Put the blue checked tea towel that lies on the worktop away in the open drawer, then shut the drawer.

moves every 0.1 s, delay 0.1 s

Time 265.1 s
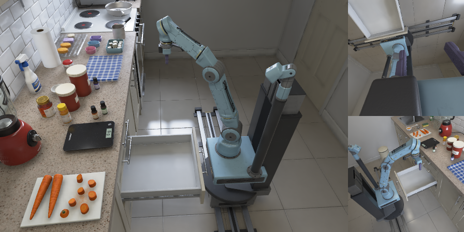C542 R493671555499600499495501600072e553667527

hold
R500499500
R500495500e500495500
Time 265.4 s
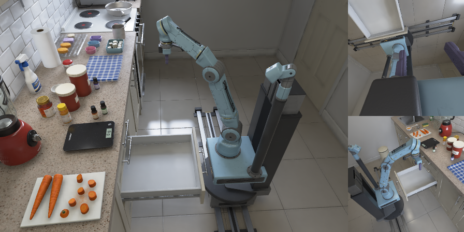C542 R493671555499600499495501600072e553667527

R500490500e501489500
R500484500e500484500
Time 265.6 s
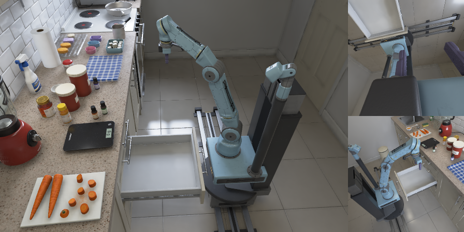C542 R493669555499600499495501600072e553665527

R500480500e499481500
R500476500e500479501
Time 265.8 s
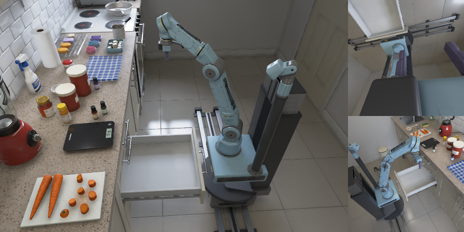C542 R493665555499600499495501600072e553661527

R500473500e501477502
R500474500e501478501
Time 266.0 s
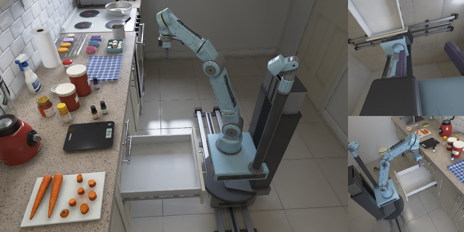C542 R493659555499600500495500600072e553656528

R499475500e500478500
R499475501e500478500
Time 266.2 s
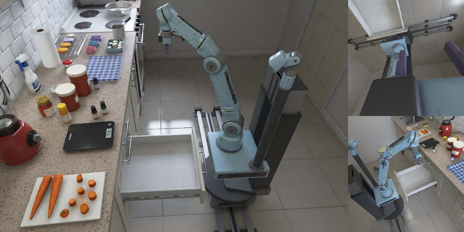C542 R493654555498600500495500600072e553651528

R499476501e500478500
R500476500e500478499
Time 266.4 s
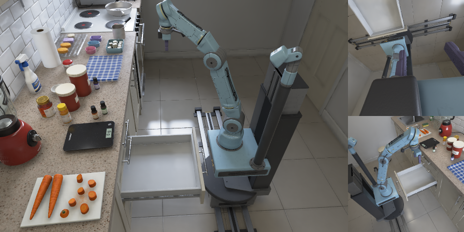C542 R493650555498600500495500600072e553648528

R500477500e500478499
R500477500e500478499
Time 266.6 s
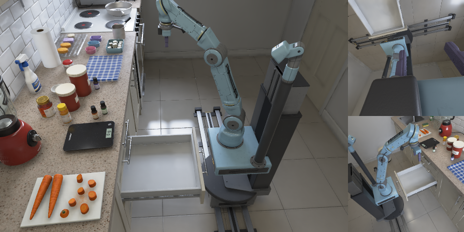C542 R493644555498600500495500600072e553641528

R499475500e500478500
R499475500e500478500
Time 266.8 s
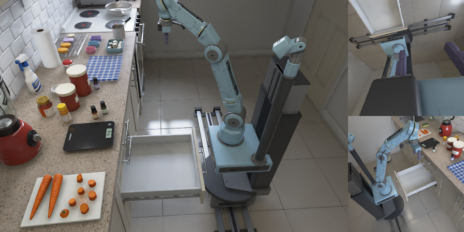C542 R493640555498600500495500600072e553638528

R500477501e500478500
R500477500e500478499
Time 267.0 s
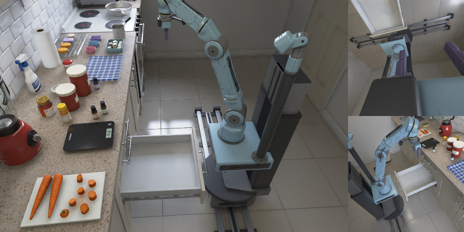C542 R493634555498600500495500600072e553631528

R500475500e500478499
R500476500e500478500
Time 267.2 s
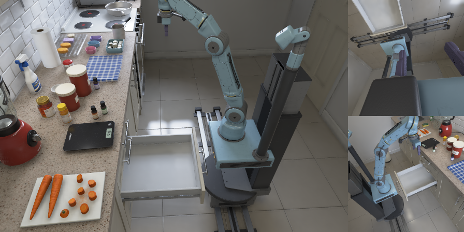C542 R493629555498600500495500600072e553626528

R499477500e500479500
R499477500e500478500
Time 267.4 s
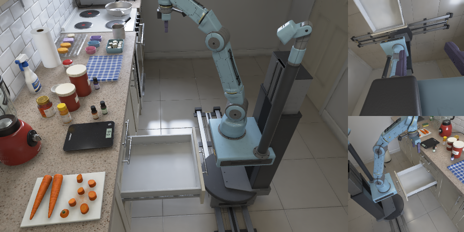C542 R493625555498600500495500600072e553623528

R499476500e500478499
R500479501e499478498
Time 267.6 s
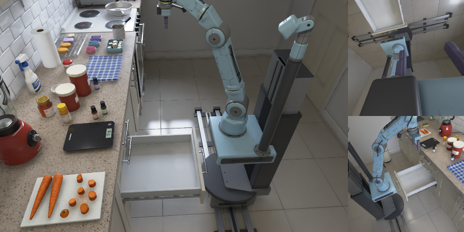C542 R493620555498600500495500600072e553618528

R500483500e499479497
R500489500e500486498
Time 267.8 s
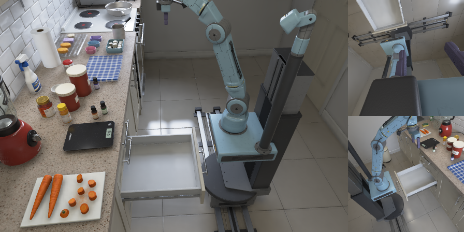C542 R493615555499600499495501600072e553611527

R500495500e500494500
Re500499500
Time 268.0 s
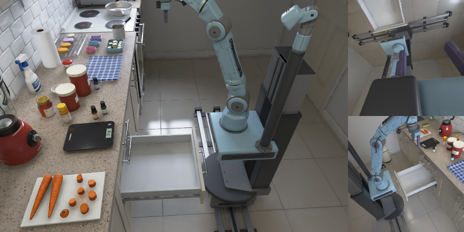C542 R493614555499600499495501600072e553610527

hold
hold
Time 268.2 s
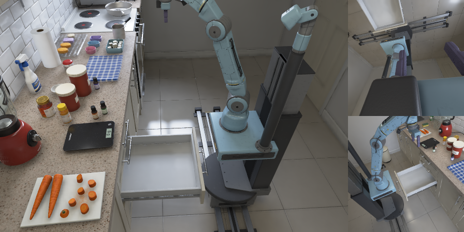C542 R493614555499600499495501600072e553610527

hold
B500499500
B500491500
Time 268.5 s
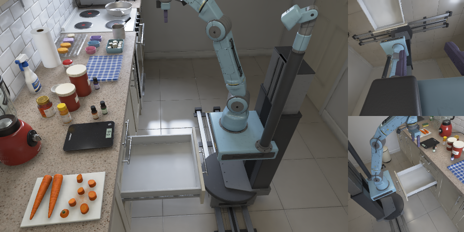C542 R493614555499600499495501600072e553610527

B500479500
B500465500
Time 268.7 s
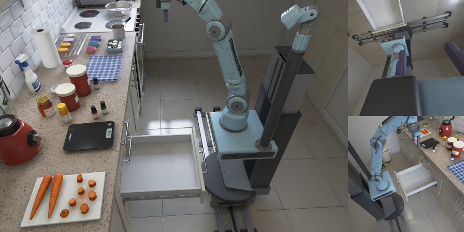C542 R492614557499600499495500600072e553610528

B500453500
B500445500
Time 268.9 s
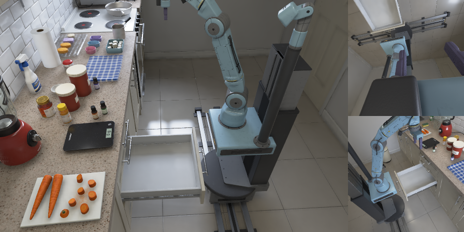C542 R492614566499600500495500600072e552610535

B500442500
B500444500
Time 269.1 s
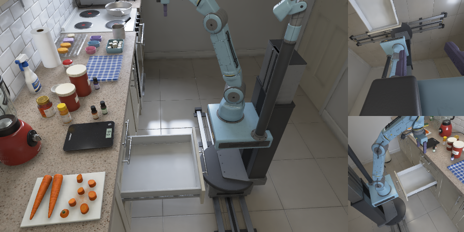C542 R491614582499600499495501600072e551610553

B500447500
B500455500
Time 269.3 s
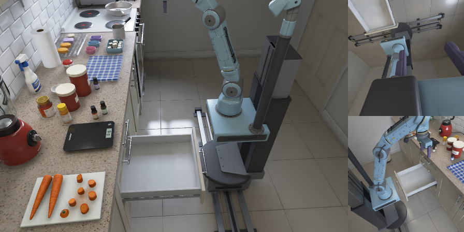C542 R491614594499600499495501600072e551610565

B500467500
B500482500
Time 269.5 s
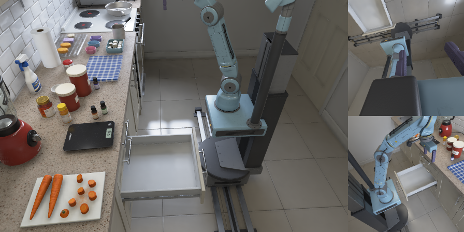C542 R490614602499600499495501600072e550610573

hold
hold
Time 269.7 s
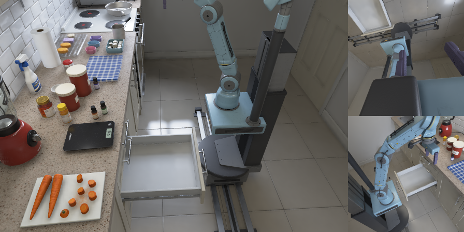C542 R490614604499600499495501600072e550610575

R494504496500500501500 B500500500
R487510494500500502497
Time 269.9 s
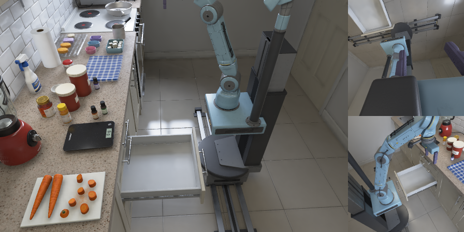C542 R489615602499600499495501600072e550610574

R475518488501500503500
R466525481501500505496
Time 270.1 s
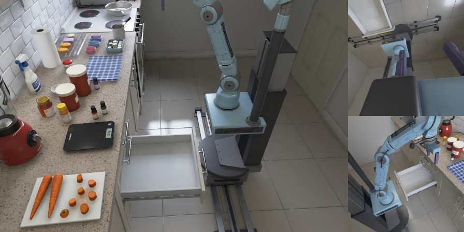C542 R484618600497600500495500600069e549610573

R461529479501500506500
R460530479501500506500
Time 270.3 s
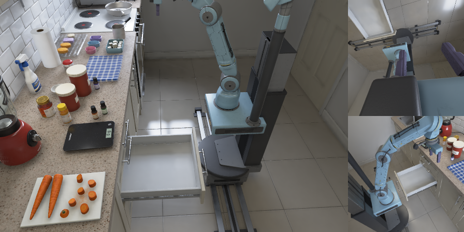C542 R476625596493600500495499600067e548610571

R459529478501499506500
R459530478500499506495
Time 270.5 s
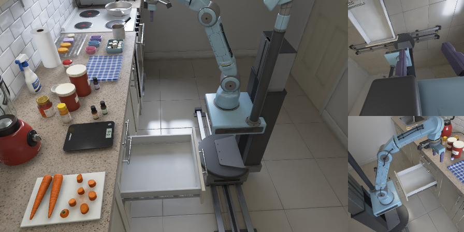C542 R467631591489599501494498600067e545611570

R459530478500500507500
R460529479501500506500
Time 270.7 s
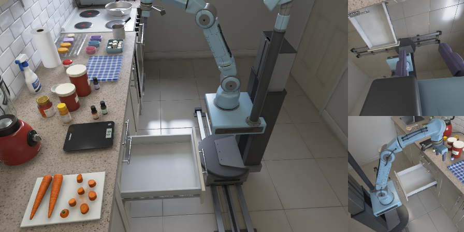C542 R458637587484599501494498600062e541613568

R459530478501500506500
R458531478501500506496
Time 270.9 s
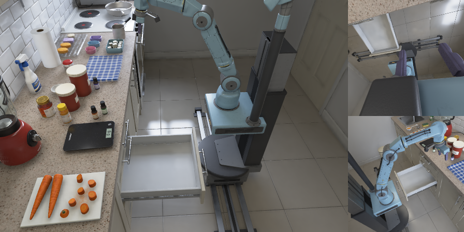C542 R452642583482598501494497600062e539614568

R459531479501500507500
R459531480501500507500
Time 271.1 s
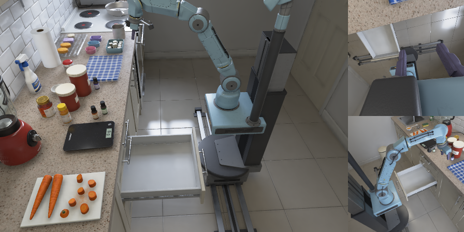C542 R443649579477597502494497600058e534617566

R460533481501499506500
R460534482501499506496
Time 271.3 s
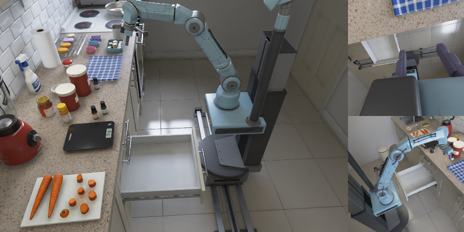C542 R432657574472596503494495600058e526622564

R461534484501500506500
R462535486501500505500
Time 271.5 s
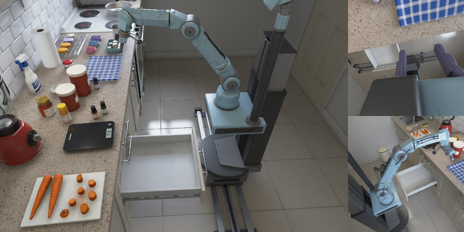C542 R424665570468595503494495600054e521626562

R462537486501500505500
R462538487500500505500
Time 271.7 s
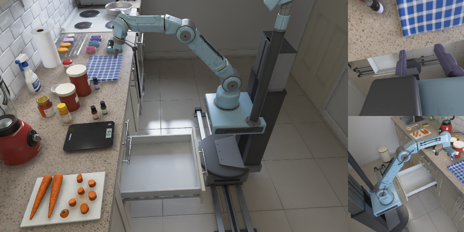C542 R417671568466594504494494600054e517629562

R464538490500499504500
R467536492501499504500
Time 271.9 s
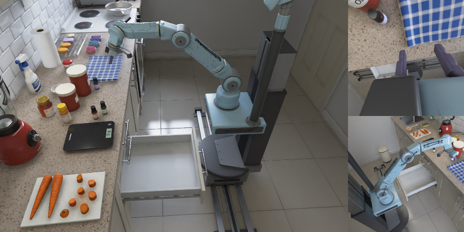C542 R408681565462592503494494600054e508639560

R475528494
R485518496500500502500
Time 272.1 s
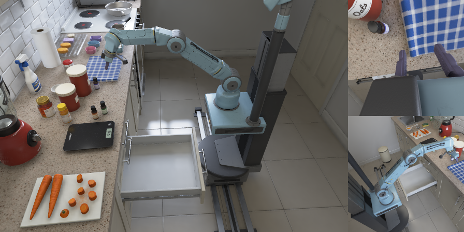C542 R402687563460592504494493600054e503645559

R493508499
R497503500
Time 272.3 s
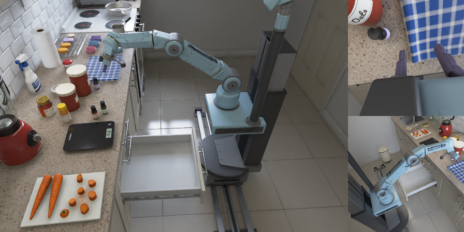C542 R400690563460591504494493600054e502647559

hold
hold
